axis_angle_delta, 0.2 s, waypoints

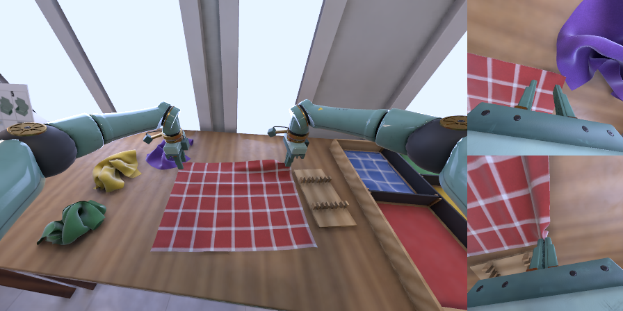R 641 -216 57, 0 0 -100, 100 0 0, 2. L 652 212 47, 0 0 -100, 100 0 0, 34. Base. Head 0 42. Camera 194 0 498, 74 0 -67, 0 -100 0

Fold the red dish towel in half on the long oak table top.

right position: 0.0 0.0 0.0; gripper: 0.4
left position: 0.9 -0.3 -0.4; rotation: 0.74 -0.01 -0.67 0.7
base: 0.0 0.0 0.0
head: 0.1 0.0
